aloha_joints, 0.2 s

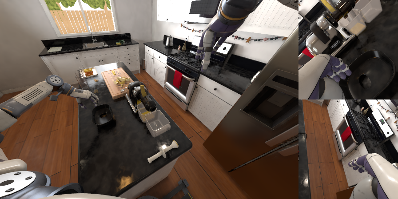R joints 123 31 -81 99 88 -97 68, 515 -79 477, 0 0 -100, 100 0 0, 96, tips 15 -12 123, 21 106 124, 4 106 125, -13 107 122, -28 104 102. L joints 39 77 -39 74 118 -74 -73, 498 510 133, 2 -5 -100, -52 86 -5, 52, tips 15 -13 125, 21 -80 125, 4 -80 125, -12 -81 122, -28 -83 109. Torso joints 831. Base. Camera 132 20 610, 73 17 -67, 23 -97 0
[0.688, 1.346, -0.679, 1.290, 2.063, -1.297, -1.267, 0.54, 0.015, -0.013, 0.125, 0.021, -0.080, 0.125, 0.004, -0.080, 0.125, -0.012, -0.081, 0.122, -0.028, -0.083, 0.109, 2.144, 0.535, -1.422, 1.726, 1.528, -1.690, 1.184, 1.00, 0.015, -0.012, 0.123, 0.021, 0.106, 0.124, 0.004, 0.106, 0.125, -0.013, 0.107, 0.122, -0.028, 0.104, 0.102, 0.831, 0.000, 0.000, 0.000]

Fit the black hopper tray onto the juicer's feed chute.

[0.668, 1.319, -0.680, 1.241, 2.066, -1.311, -1.354, 0.54, 0.015, -0.013, 0.125, 0.021, -0.080, 0.125, 0.004, -0.080, 0.125, -0.012, -0.081, 0.122, -0.027, -0.083, 0.110, 2.145, 0.536, -1.422, 1.728, 1.528, -1.691, 1.185, 1.00, 0.015, -0.012, 0.123, 0.021, 0.106, 0.124, 0.004, 0.106, 0.125, -0.013, 0.107, 0.122, -0.028, 0.104, 0.102, 0.831, 0.000, 0.000, 0.000]
